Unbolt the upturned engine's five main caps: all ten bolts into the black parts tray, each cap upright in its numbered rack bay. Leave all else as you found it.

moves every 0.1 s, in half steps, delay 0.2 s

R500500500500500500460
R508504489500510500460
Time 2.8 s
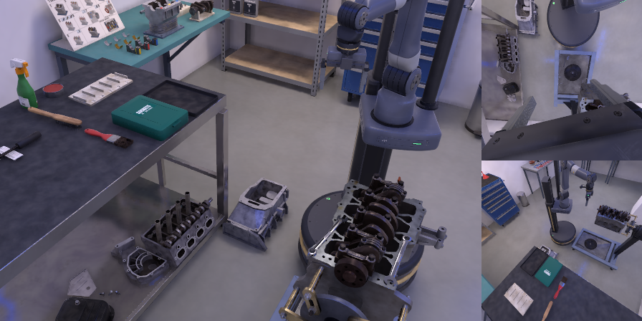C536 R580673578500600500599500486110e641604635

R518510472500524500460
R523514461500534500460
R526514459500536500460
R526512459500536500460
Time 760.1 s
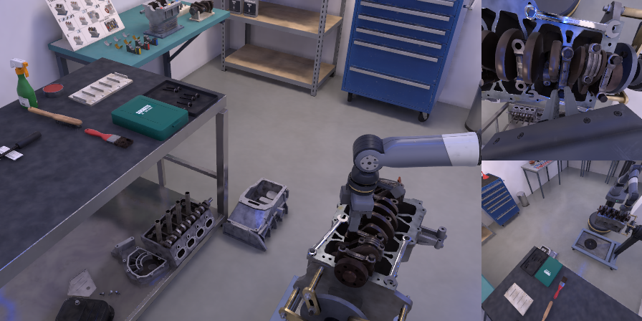C536 R575715468500600500524500403013e655633454

R500498502500392500500
R500498502500394500500
R500498502500392502500
R500498500500392502500
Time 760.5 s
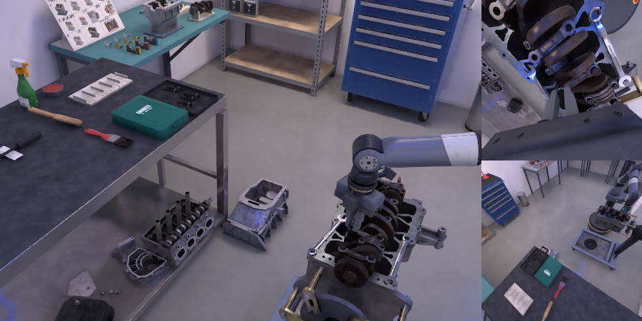C536 R575714468501600500587499450013e655633454

R502498502500392500500
R502498502500390500500
R502498502500390500500
R502498500498390500500
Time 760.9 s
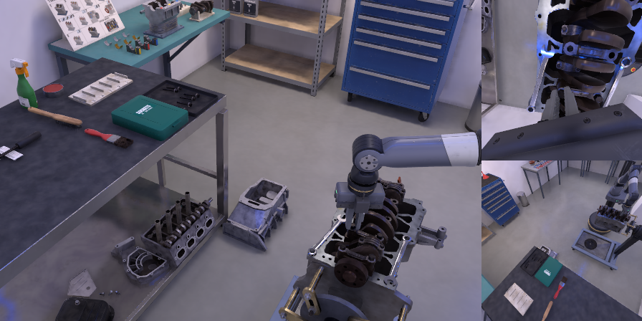C536 R575714468500600500596500528013e655633454

R502498500498392500500
R502498502500400500500
R502498502500438500500
R502498502500476500500
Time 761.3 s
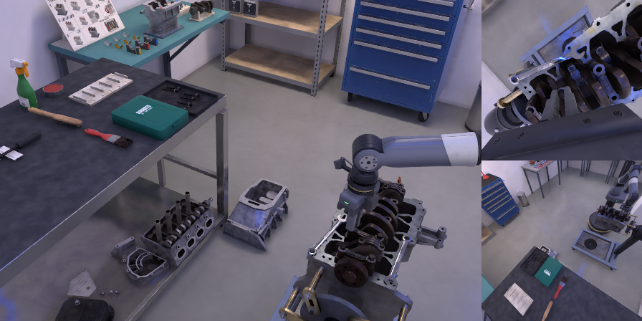C536 R575714468500600500555500584013e655633454

hold
hold
R502498502500502500515
R502498502500502500509
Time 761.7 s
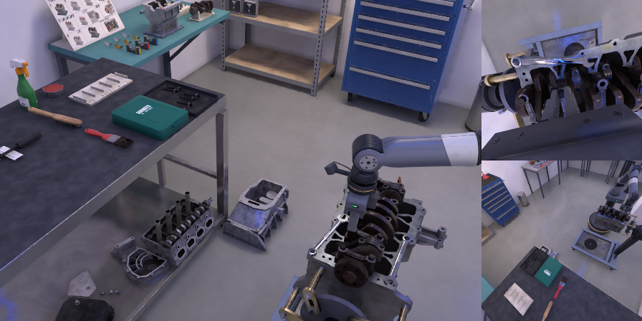C536 R575714468500600500538500593013e655633454

hold
hold
R504498499500508500500
R504498499500544500500
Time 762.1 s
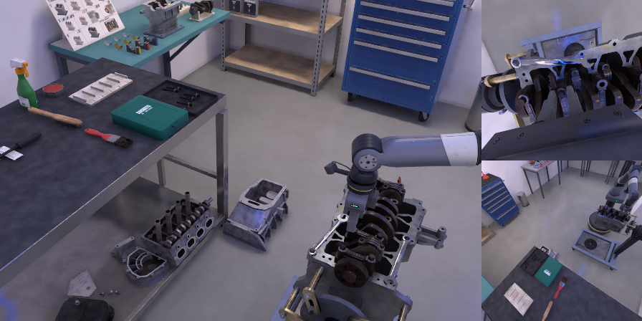C536 R575714469501600500539500592022e655633455

R502498500500584502500
R502498500500602502500
R502498500500608500500
R502498500500608500500
